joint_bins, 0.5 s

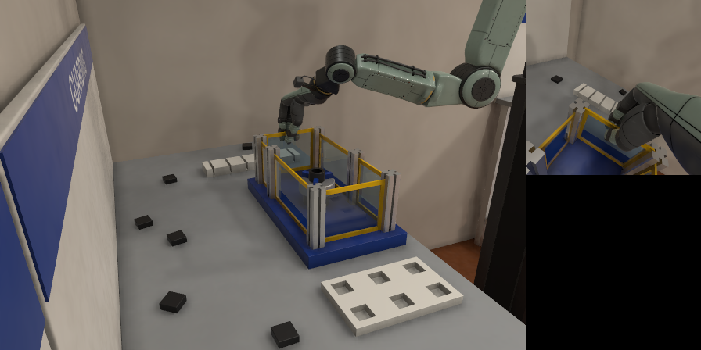R joints 9 6 102 -34 -80 71, 589 -191 157, 25 -3 -97, 19 -98 8, 0, tips 19 45 148, 27 64 150, 5 62 150, -16 61 145. Torso joints 834. Base. Camera 900 873 532, -20 -89 -41, -97 23 -4

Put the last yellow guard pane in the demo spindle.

128 127 122 127 133 132 0 128 128 128 128 128 128 128 128 128 128 128 128 128 128 128 128
